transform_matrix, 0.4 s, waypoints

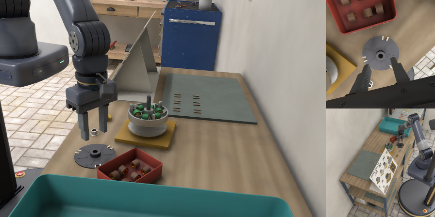R 486 -248 75, 0 1 -100, -40 -92 -1, 44. Base. Camera 796 -797 445, -22 87 -44, 96 28 7
matrix: 0.915 -0.403 0.000 0.486 -0.403 -0.915 0.008 -0.248 -0.003 -0.008 -1.000 0.075; gripper: 0.044
base: 0.000 0.000 0.000

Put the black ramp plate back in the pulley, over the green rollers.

matrix: 0.907 -0.421 0.000 0.486 -0.421 -0.907 0.000 -0.247 0.000 0.000 -1.000 0.017
